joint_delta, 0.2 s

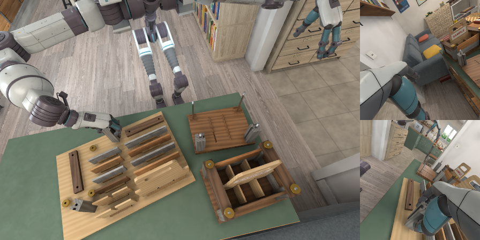R joints 126 80 -91 108 119 -64 -53, 636 -384 846, -1 1 -100, 27 96 0, 34, tips 21 30 153, 33 85 154, 9 83 155. L joints 84 71 -13 110 72 -94 24, 680 498 1046, 0 1 -100, -100 -1 0, 119, tips 21 14 152, 30 -130 154, 6 -130 154. Torso joints 276. Camera 1088 -155 1523, -49 11 -86, 34 94 -7

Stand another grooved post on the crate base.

R512500521499506472516496t501507498i500499500m500495498
